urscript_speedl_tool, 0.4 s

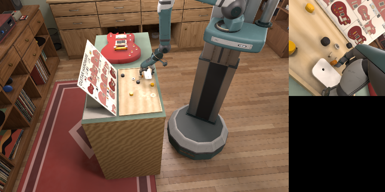R -3 847 1031, -1 99 12, -99 0 -11, 40, tips 15 9 125, 15 85 126, 6 44 75. Base. Camera 1728, -2 72 69, 100 2 0

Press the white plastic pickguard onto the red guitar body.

speedl(in_tool([0.000, 0.000, 0.000, 0.00, 0.00, 0.00]), a=5)
rq_move(169)
set_thumb([0.000, 0.014, 0.000])
set_index([0.000, -0.016, 0.000])
set_middle([0.000, 0.000, 0.000])
set_base([0.000, 0.000, 0.000])
